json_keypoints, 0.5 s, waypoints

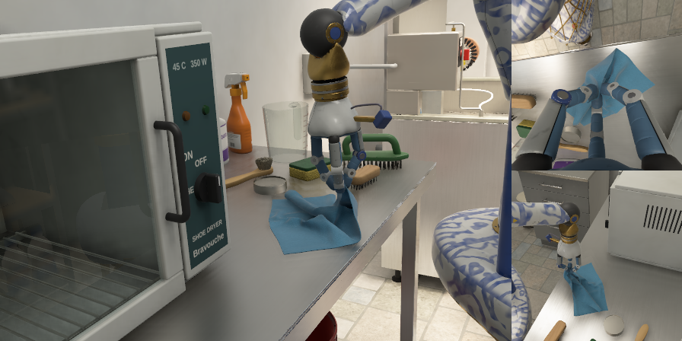R 68 404 89, 1 -9 -100, -11 99 -9, 4, tips 0 -8 146, 9 6 147, -9 6 147. Camera -704 714 374, 93 -20 -30, -23 -97 -7
{"arm": {"points": [67.2, 415.5, 208.4, 69.3, 392.4, 90.1, 66.7, 416.2, 87.8], "thumb": [0.0, -7.7, 146.1], "index": [9.4, 6.3, 147.1], "middle": [-9.4, 5.9, 147.3]}}

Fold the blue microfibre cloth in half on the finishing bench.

{"arm": {"points": [52.0, 445.6, 210.0, 62.4, 418.8, 93.0, 54.2, 438.3, 89.7], "thumb": [0.0, -5.8, 145.2], "index": [8.7, 4.7, 146.6], "middle": [-8.7, 5.2, 146.9]}}
